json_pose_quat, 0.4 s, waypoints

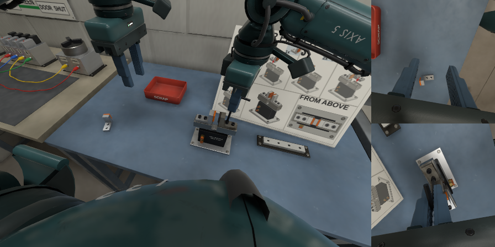R 397 -12 1027, 0 0 -100, -97 25 0, 5. L 367 231 1084, 0 0 -100, -100 0 0, 42. Base. Head 17 50. Camera 103 23 1278, 62 19 -76, 29 -96 0
{"right": {"position": [0.397, -0.012, 1.027], "rotation": [0.000, 0.612, -0.791, 0.001], "gripper": 0.005}, "left": {"position": [0.367, 0.231, 1.084], "rotation": [0.001, 0.706, -0.708, -0.002], "gripper": 0.042}, "base": [0.000, 0.000, 0.000], "head": [0.296, 0.870]}

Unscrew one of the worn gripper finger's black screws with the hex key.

{"right": {"position": [0.396, -0.011, 1.033], "rotation": [0.001, 0.465, -0.885, 0.000], "gripper": 0.000}, "left": {"position": [0.366, 0.230, 1.085]}}
